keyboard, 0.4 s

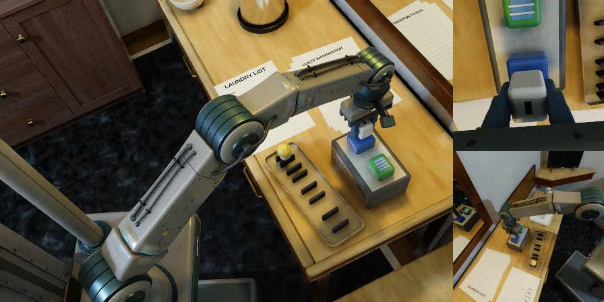R 171 984 625, 0 100 0, -92 0 -40, 34. Camera 1152, -15 85 51, 99 17 0

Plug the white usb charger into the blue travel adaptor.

> f3 w1 x34
